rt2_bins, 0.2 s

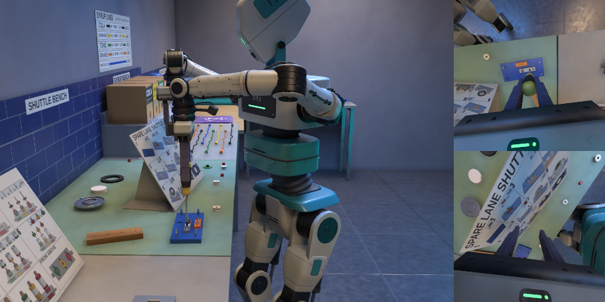R 380 -170 250, 0 1 -100, -97 26 0, 54. L 495 132 185, 0 1 -100, 52 85 1, 29. Base. Camera 1031 1238 565, -51 -83 -24, -85 52 -1

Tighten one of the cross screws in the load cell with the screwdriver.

0 128 128 128 128 128 128 147 127 129 128 128 129 40 255 128 128 128
